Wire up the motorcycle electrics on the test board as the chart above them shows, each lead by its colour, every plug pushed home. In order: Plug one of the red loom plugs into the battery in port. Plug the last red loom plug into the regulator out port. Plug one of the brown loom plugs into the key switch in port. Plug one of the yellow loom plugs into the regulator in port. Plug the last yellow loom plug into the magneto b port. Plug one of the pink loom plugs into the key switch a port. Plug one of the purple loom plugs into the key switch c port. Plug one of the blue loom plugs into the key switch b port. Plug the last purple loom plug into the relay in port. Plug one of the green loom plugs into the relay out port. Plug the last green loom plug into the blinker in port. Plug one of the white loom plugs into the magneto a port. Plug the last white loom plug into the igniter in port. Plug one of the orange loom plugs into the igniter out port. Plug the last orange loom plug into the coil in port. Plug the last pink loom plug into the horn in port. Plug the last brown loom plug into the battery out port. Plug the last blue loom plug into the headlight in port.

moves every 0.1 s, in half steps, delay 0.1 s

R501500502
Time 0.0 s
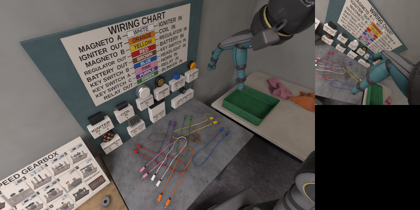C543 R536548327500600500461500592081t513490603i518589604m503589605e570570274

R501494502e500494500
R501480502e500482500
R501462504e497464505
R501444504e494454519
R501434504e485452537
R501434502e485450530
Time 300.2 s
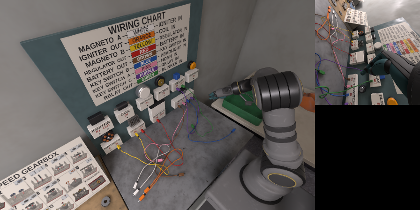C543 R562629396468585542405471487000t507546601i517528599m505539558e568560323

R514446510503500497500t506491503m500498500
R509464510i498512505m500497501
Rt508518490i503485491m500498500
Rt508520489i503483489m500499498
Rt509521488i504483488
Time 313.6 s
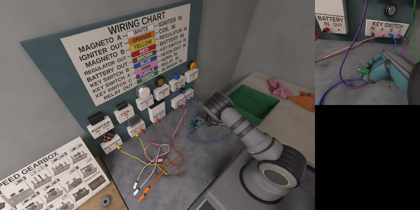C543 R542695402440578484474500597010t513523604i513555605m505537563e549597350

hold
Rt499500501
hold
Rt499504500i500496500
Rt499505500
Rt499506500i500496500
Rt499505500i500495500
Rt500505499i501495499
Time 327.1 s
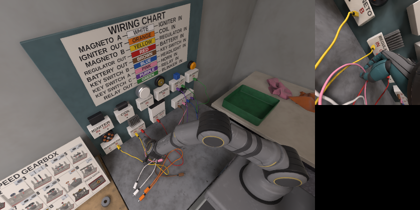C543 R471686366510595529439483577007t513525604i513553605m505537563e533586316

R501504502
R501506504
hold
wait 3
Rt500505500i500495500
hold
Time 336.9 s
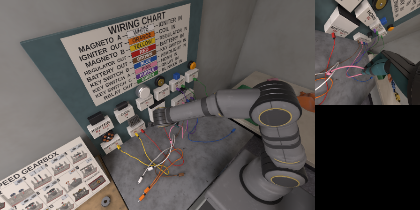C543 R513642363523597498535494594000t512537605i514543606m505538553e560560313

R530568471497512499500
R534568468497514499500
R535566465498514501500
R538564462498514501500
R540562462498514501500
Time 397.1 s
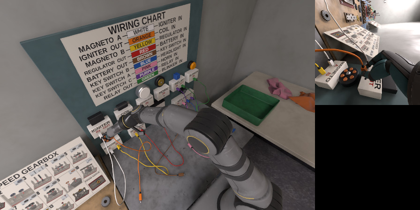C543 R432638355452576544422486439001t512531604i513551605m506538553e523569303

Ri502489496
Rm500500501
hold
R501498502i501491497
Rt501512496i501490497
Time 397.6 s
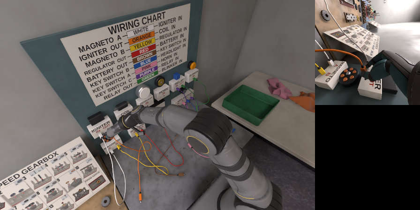C543 R431639355452576544422486439002t513530604i514550605m506538552e523570303

hold
hold
hold
hold
hold
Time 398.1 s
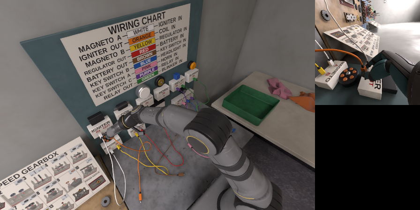C543 R431638355452576544422486439002t512530604i513551605m506538553e523570303

hold
hold
R498498507492498494500
R496498514484496489500t502510496
R493498517
R493500517491498492500
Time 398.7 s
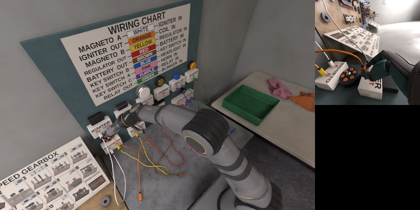C543 R431638356454579540422486439001t512530604i513551605m506538553e522571304

R492500515
R494500513t501511497i502488496
R493498511
R495498510
hold
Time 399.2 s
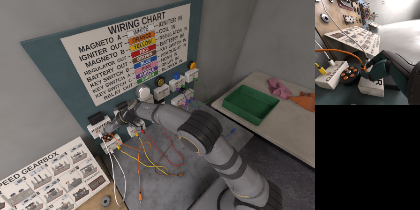C543 R429639358455581538422486439002t513530604i513550605m506538553e519574306

hold
hold
Rt501513495i502487495
R499500503t502517493i503484493
R498500507t502519492i503482492
R495500510t503521490i504479490
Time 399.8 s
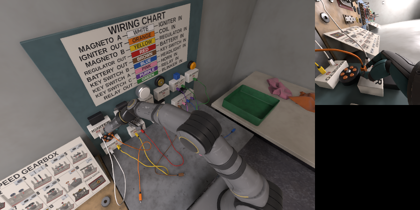C543 R429638359455581538422486439001t513530604i513550605m506538553e519574306

R494500515t503525488i505475488
R493500517t503525488i505475487
R492500520
R492500520t502525488
R492500520
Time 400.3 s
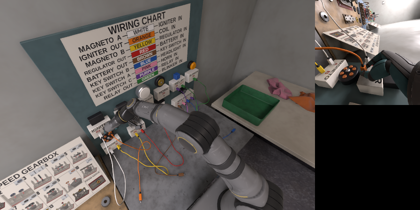C543 R428638360455581538423486438000t515531604i514550605m506538553e518576307

R493502517500502500500
hold
hold
hold
R501500504t500513495i502486495
R506496498t499500500i500499500
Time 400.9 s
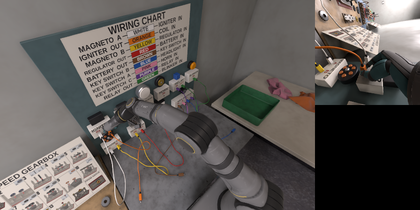C543 R427638361455581537422486438000t515531604i514550605m506538553e517577308

R512488492t500499500i500501500
R520478483t500498500i499501500
R534470468495502497500t500498500i500501500
R548470453489504491500t500497500i500501500
R560492434477508482500t500495500i500503499m500500501
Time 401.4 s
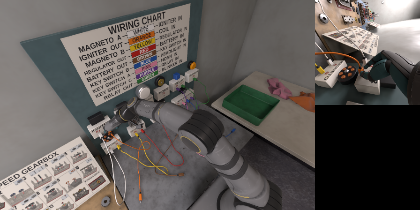C543 R431635358456582537422486439004t515528604i514553605m506538553e520573305

R570518418466512473500t499495500m500499505
R573548408455516466500t499496500i499502500m500498506
R570566405449518462500i499502501m500499506
R562574408444520459500t499498501m500500505
R556576414441520461500m500500502
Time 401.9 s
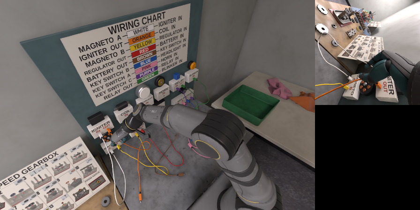C543 R444642340475595518414487451011t514523604i513557605m506536559e526565298

R550574416439520461500t499499500m500500502
R547572419437520464500
R543568419438520466500m500500502
R539568420437522468500
R536570423437522470500
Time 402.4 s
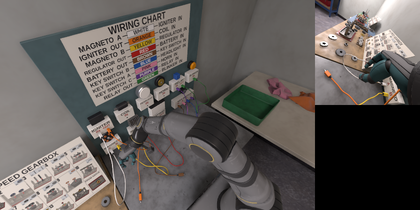C543 R455656321500597477405492469012t513522604i513557606m506536562e523567297

R534574424436522473500
R531584429440518478500
R527594436445516480500
R518598454462512487500
R512592473
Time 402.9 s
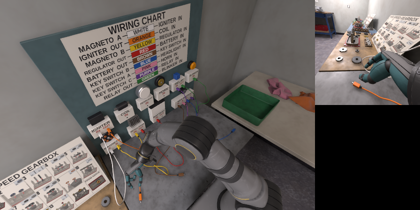C543 R461672305509579439401499483012t513522604i513557606m506536563e516576303

R506576487
R503556495
R502534499
hold
hold
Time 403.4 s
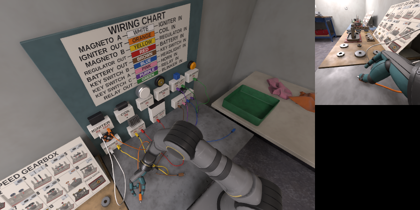C543 R462685303510575435401500486012t513522604i513557606m506536563e510586308

hold
hold
R501516502
R501534502
R502546499
R502546499
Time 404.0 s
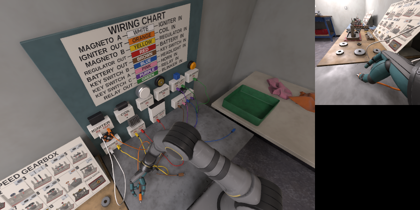C543 R462689303509575435401500486012t513522604i513557606m506536563e509588309

R502540499
R503530501
R501518502
R501508502
hold
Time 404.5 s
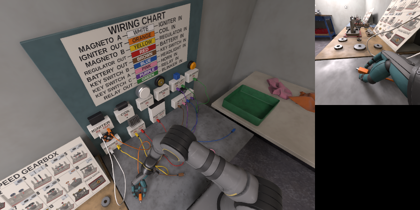C543 R462696303509575435401500486012t513522604i513557606m506536563e507594311

hold
Rt500502500i500496499
Rt499504500i500494500
hold
Rt499504500i500496500
R502500499t499504500i500495500
R503488501t499504500
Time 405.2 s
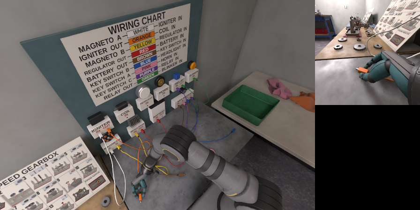C543 R462696303509575435401500486007t513525604i513552606m506536563e507594311

R503470501t499504500
R501442504498502501500t500504499i501494498
R501418508498506501500t502514495i503484493m500500498
R504402520498524501500t503521491i505478489m500500497
R506398532501544502500t502519493i503482492
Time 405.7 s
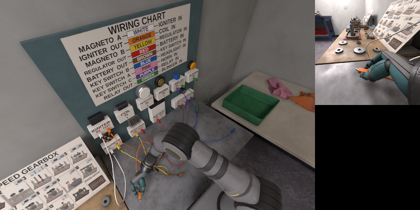C543 R462689303508575434401500487002t513527605i513548605m506536562e509588309

R508404544501562502500t503521492i504481492m500500497
R506414551501570502500t503522491i504479490m500500497
R507426554499574503500e562430465
R507436554499574504500t504520492i504481491m500500497
R507444554501574504500t503518493i503482492
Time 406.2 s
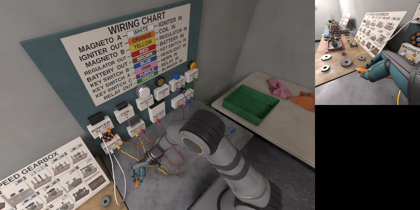C543 R462670311482575437403498526001t512528604i513547605m506536558e522571304

R506450555501574504500t503517494i503483493m500500497
R506456555501574502500t503516494i503484493
R505458553503574501500t503515495m500500498
R504464551503572501500t504514495i497485493m500501498
R505466547503568501500t506514495i494485493
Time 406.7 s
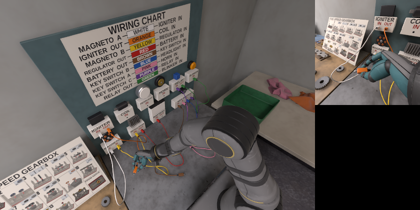C543 R462660323451575455429496570000t511529604i523546605m506536554e532561296

R504472543502562499500t508514495
R502474539502556499500
R501478535502552499500t508515495i499485494
R501480534503548501500
R501480534503546501500
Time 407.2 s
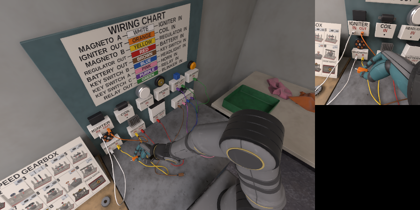C543 R462654332437575481465495593002t515528604i515548606m506537553e537558289

R500482532502544499500t500514495i502487495
R500482532502542499500t498512496
R499482530502542499500i502488495
R500482532502542499500t497511496
R498482532502542499500i502487495e478506471
